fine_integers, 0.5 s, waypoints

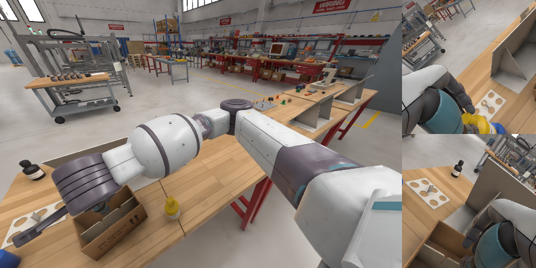R 567 81 988, 5 1 -100, 97 23 5, 15, tips 21 40 153, 30 75 155, 6 75 155. L 580 383 1157, 0 0 -100, -94 34 0, 20, tips 21 -36 153, 29 -75 154, 5 -78 154. Base. Head -34 34. Camera 208 -49 1414, 68 -46 -57, -56 -83 0
56653,8079,98783,19271,24354,614,1483,2094,3995,15340,3019,7504,15495,559,7532,15483,58033,38275,115683,18051,-25678,9,1979,2133,-3648,15329,2919,-7524,15401,545,-7811,15408,0,0,0,-5988,6017

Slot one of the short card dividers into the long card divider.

56557,-860,104318,19540,24221,591,1476,2112,4061,15341,3016,7512,15494,562,7533,15480,58024,38266,115745,18056,-25682,5,460,2100,-5262,14909,2942,-6780,15164,665,-6892,15075,-6,17,0,-5980,6016
